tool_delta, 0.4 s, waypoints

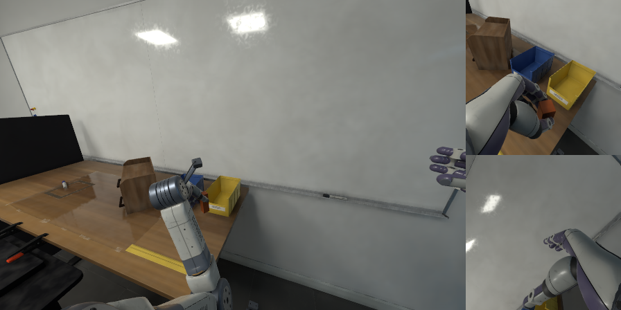R 326 91 217, -66 -6 75, 75 -8 65, 96, tips 15 -12 123, 21 106 124, 4 106 125, -13 107 122, -28 104 102. L -113 345 510, 53 72 44, 63 0 -77, 20, tips 15 -28 124, 21 -63 125, 4 -63 125, -13 -58 122, -28 -59 109. Base. Camera 602, 0 32 95, 100 0 0

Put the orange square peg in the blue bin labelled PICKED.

R515501501 L511500489500500500485t500482494i499510497m500504498r500504499l500499500 B500500500
